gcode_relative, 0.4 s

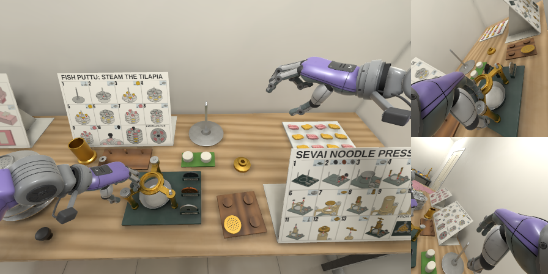R 449 -183 363, 32 38 -86, 56 66 50, 60, tips 15 10 124, 24 85 125, 7 85 125, -10 40 66. L 332 230 122, -1 1 -100, -74 67 1, 38, tips 15 -20 125, 24 -73 125, 6 -73 125, -10 -40 66. Base. Head 0 48. Camera 97 0 622, 67 0 -74, 0 -100 0

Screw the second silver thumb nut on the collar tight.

T1 G91 G1 X0.0 Y0.0 Z0.0 A0.0 B0.0 C0.0 S59.5
T2 G91 G1 X1.6 Y-0.4 Z0.3 A-0.4 B-0.2 C40.2 S37.9
T2 M100 (index) 0.0 0.1 1.0
